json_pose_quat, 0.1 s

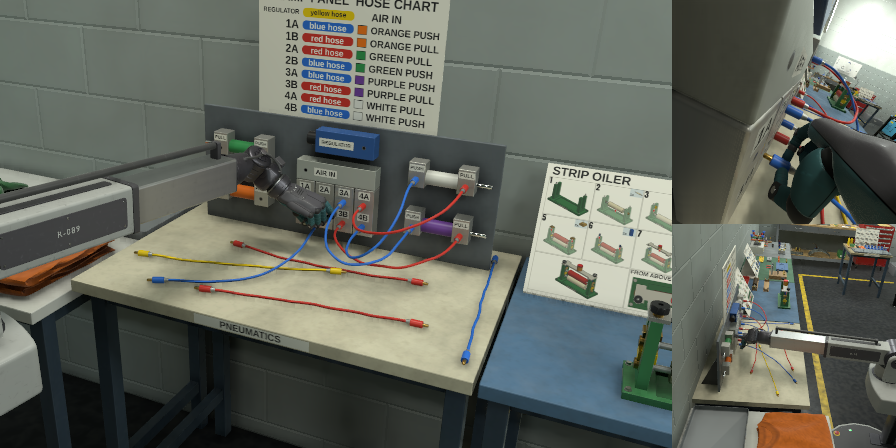R 897 -152 59, 34 -12 -93, 13 -98 17, 0, tips 19 36 104, 21 59 103, 7 33 70, -8 28 63, -17 31 56. Base. Camera -456 -975 719, 80 46 -38, 51 -86 4
{"arm": {"position": [0.897, -0.152, 0.059], "rotation": [0.075, 0.980, 0.078, 0.166], "gripper": 0.000, "thumb": [0.019, 0.036, 0.104], "index": [0.021, 0.059, 0.103], "middle": [0.007, 0.033, 0.070], "ring": [-0.008, 0.028, 0.063], "little": [-0.017, 0.031, 0.056]}, "base": [0.000, 0.000, 0.000]}

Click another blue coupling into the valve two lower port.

{"arm": {"position": [0.901, -0.151, 0.059], "rotation": [0.075, 0.980, 0.079, 0.167], "thumb": [0.022, 0.051, 0.095], "index": [0.022, 0.046, 0.095], "middle": [0.007, 0.033, 0.069], "ring": [-0.008, 0.028, 0.062], "little": [-0.016, 0.031, 0.057]}}
